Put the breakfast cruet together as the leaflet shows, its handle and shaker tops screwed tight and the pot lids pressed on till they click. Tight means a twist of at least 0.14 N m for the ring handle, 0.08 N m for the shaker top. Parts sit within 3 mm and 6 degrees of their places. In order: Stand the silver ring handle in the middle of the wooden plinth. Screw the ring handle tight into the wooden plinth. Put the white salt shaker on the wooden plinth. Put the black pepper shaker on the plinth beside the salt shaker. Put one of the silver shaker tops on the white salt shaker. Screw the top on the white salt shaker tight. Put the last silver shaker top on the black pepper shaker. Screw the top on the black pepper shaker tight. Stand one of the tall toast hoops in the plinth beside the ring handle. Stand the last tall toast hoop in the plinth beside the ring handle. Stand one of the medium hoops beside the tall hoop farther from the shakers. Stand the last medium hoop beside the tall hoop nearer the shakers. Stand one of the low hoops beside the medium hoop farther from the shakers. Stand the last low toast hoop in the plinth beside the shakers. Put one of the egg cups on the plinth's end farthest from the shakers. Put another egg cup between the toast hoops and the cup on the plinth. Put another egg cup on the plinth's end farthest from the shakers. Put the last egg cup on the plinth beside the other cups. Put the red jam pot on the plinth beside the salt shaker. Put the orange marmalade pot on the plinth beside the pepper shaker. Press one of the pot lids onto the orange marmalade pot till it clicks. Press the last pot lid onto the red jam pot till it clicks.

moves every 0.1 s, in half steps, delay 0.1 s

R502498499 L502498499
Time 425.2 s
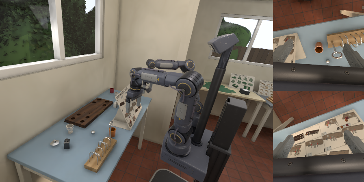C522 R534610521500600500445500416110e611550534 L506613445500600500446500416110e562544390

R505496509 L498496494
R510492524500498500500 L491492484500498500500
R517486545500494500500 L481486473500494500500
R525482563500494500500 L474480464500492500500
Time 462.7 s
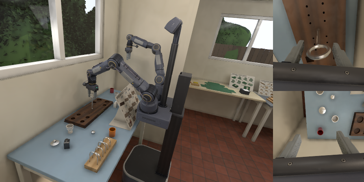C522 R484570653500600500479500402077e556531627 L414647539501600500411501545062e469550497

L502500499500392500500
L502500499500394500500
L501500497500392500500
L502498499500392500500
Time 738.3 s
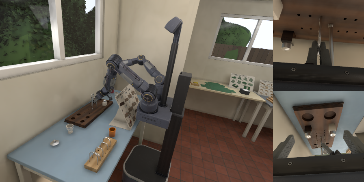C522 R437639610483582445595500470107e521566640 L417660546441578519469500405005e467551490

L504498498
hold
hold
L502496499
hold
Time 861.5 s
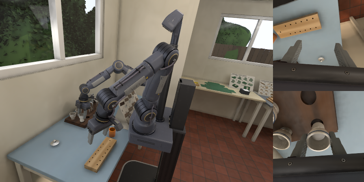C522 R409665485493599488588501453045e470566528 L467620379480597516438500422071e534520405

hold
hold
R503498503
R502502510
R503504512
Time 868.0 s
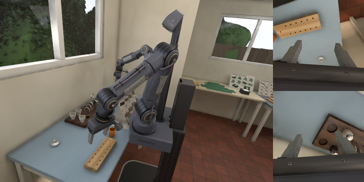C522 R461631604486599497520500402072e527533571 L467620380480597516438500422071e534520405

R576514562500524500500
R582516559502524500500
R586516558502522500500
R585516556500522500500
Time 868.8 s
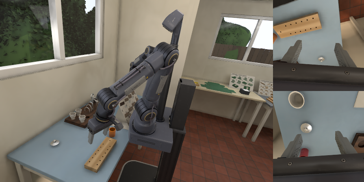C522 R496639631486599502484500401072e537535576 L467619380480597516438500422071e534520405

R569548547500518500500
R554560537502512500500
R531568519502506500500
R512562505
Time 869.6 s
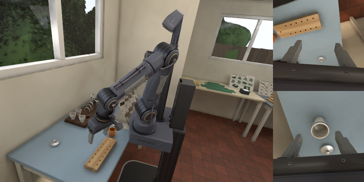C522 R512660643487599504470500405072e537546588 L467619380480597516438500422071e534520405

hold
R500498500
R498504500500500500503
R495514497
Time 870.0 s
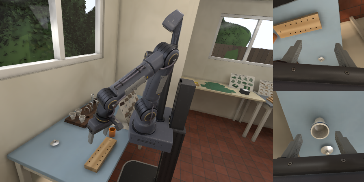C522 R512660643487599504470500405072e537546588 L467619380480597516438500422071e534520405

R491524498500500500496
R489532496500500500495
R489538498
R492538500500500500496
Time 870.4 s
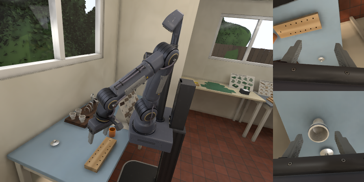C522 R510666643487599504470500405068e535549591 L467619380480597516438500422071e534520405

R494534499500500500496
R496526501
R500514500
R502506500
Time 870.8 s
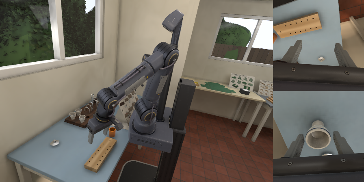C522 R508673643487599504470500405064e533554594 L467619380480597516438500422071e534520405

hold
hold
R501498498500500500495
hold
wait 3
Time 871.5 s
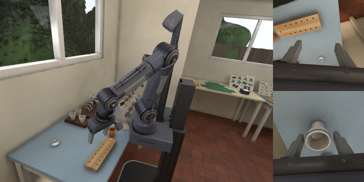C522 R508674643487599504470500405059e533555594 L467619380480597516438500422071e534520405

R500498500500500500495
hold
R501498498500500500495
R501498498
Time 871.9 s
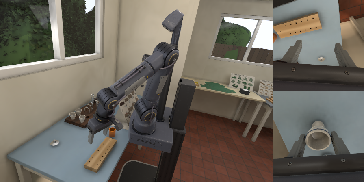C522 R508674643487599504470500405049e533555594 L467619380480597516438500422071e534520405

R502498500500500500495
hold
R501498498500500500495
hold
hold
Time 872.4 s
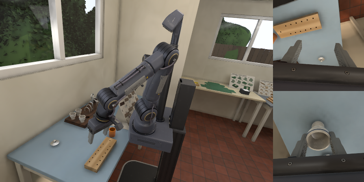C522 R508674643487599504470500405045e533555594 L467619380480597516438500422071e534520405

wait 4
R500498498
R499498496
hold
hold
hold
R501480498
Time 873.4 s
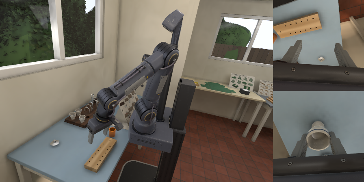C522 R508674643487599504470500405045e533555594 L467619380480597516438500422071e534520405

R500458498
R500434498500500502500
R495418495
R480412486500496500500
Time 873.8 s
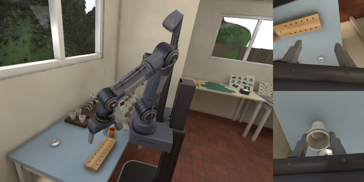C522 R508666643487599504470500405045e534550591 L467619380480597516438500422071e534520405

R461418476500490500500
R442432462500484500500
R428448455500480500500
R419458453500478500500
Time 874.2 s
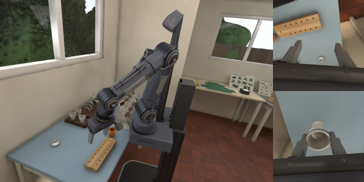C522 R500648638486599503477500403045e535540582 L467619380480597516438500422071e534520405

R414462457500478500500
R416462458500478500500
R421464455500478500500
R423464444500478500500
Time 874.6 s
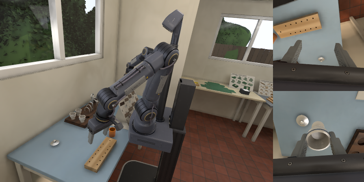C522 R481640628486599501493500400045e530537578 L467619380480597516438500422071e534520405

R427468433498478500500
R434474419500478502500
R443482407500476502500
R453490398500476500500
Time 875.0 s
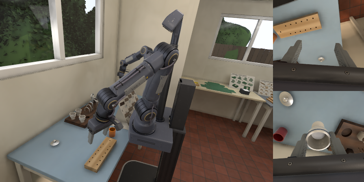C522 R465633614486599499510500400045e526535573 L467619380480597516438500422071e534520405

R464496402500476500500
R467496405498476500500
R467492405498476500500
R467492403500478500500
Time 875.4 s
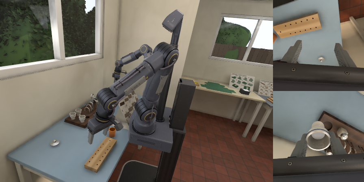C522 R455632593486599496528500404045e524532568 L467620380480597516438500422071e534520405

R465496404500478500500
R465498404498478500500
R467498403498476500500
R469496405500476500500
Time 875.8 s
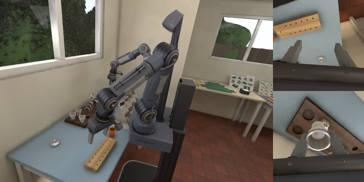C522 R447631571487599494544500410045e520531564 L467620380480597516438500422071e534520405

R470496406500478500500
R468494407500478500500
R468494409500478500500
R467494405499476502500
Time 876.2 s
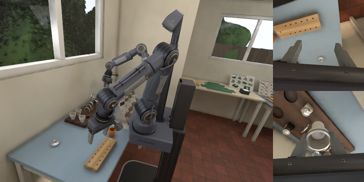C522 R440631551489599492559500419045e513532560 L467620380480597516438500422071e534520405

R467496405499476502500
R467504403500478500500
R465514405500478500500
R462530410500478500500
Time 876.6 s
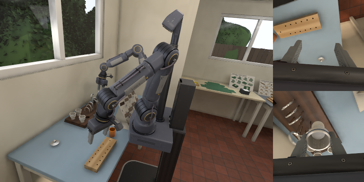C522 R432630529490599490573500431045e504534554 L467620380480597516438500422071e534520405

R460544419500480500500
R458556428499482502500
R459566438499482502500
R464574451500486502500
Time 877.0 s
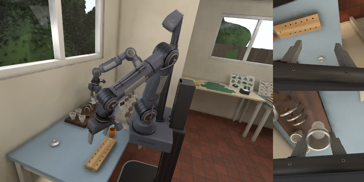C522 R423640511492599488583500444045e490543545 L467620380480597516438500422071e534520405

R471580464500490502500
R479576482
R487566499
R493550504
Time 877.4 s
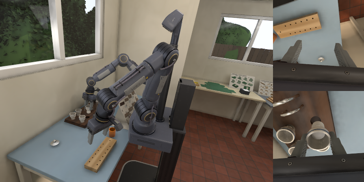C522 R416657502493599488587500451045e478555539 L467620379480597516438500422071e534520405

R499534502
R500514502
hold
hold
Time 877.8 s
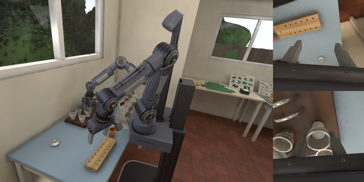C522 R414665502493599488587500450045e475560538 L467620380480597516438500422071e534520405

hold
hold
hold
R503498503
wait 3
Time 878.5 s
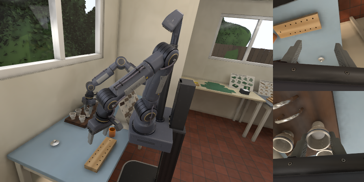C522 R415666503493599488587500450045e475560539 L467620380480597516438500422071e534520405

R500500500
R498500499
R497502497
R500502498
R502502500
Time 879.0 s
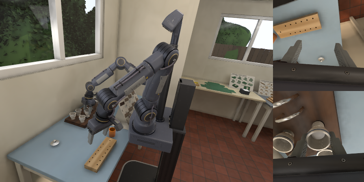C522 R414666502493599488587500450045e474561538 L467620380480597516438500422071e534520405

R502502501
R502504501
R502506501
R502506501
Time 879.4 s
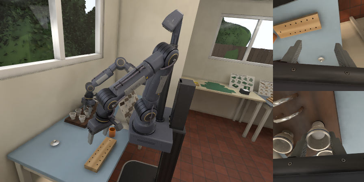C522 R414667502493599488587500450045e474562538 L467620380480597516438500422071e534520405

R502504501
R502504501
R502504501
R502506501
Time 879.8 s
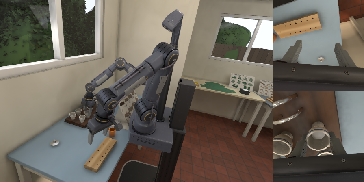C522 R414669502493599488587500450045e473562538 L467620380480597516438500422071e534520405

R504506501
R504504501
R502504501
R502504501
